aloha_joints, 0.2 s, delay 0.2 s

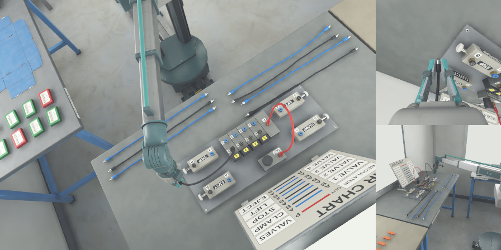R joints 23 93 232 232 2 -79 -54, 950 -378 93, 23 -6 -97, -49 86 -17, 12. Torso joints 630. Base. Camera 1158 -243 1066, -36 1 -93, 51 84 -19
[0.406, 1.619, 0.232, 0.232, 0.039, -1.384, -0.944, 0.12, 0.630, 0.000, 0.000, 0.000]

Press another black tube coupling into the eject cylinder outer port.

[0.403, 1.611, 0.222, 0.222, 0.322, -1.195, -0.813, 0.00, 0.630, 0.000, 0.000, 0.000]
